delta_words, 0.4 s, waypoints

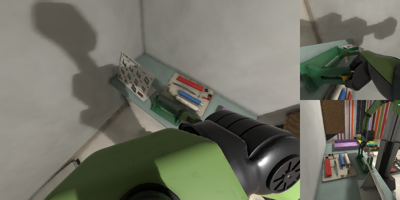R 259 734 239, 17 76 63, -92 -10 37, 22, tips 15 29 124, 21 67 125, 4 66 125, -13 62 121. Base. Camera 909, 0 90 44, 100 0 0

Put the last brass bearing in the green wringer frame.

R right 1 down 33 near 1 tipaway 8 ccw 1 tipright 3 close 15t500507498i500496499m500497499 B500500500
